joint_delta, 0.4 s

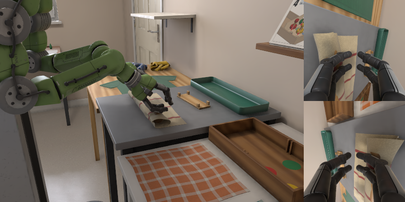R joints -24 -43 27 117 142 68 7, 428 -119 61, 73 2 -68, -68 -2 -73, 11, tips 18 -15 147, 18 13 146, -18 12 146, -18 -15 147. L joints -31 -33 11 126 132 76 14, 420 111 58, 73 3 -69, 69 2 73, 13, tips 18 15 147, 18 -14 147, -18 -14 147, -18 14 146. Torso joints 758. Base. Camera 106 -950 414, 29 89 -36, 95 -32 -2

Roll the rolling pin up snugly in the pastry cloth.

R530562490443523448494506t500500499i500507502m500508503r500500500 L549549495451536431486502t500500500i500499501m500494501r500501500 B500500500
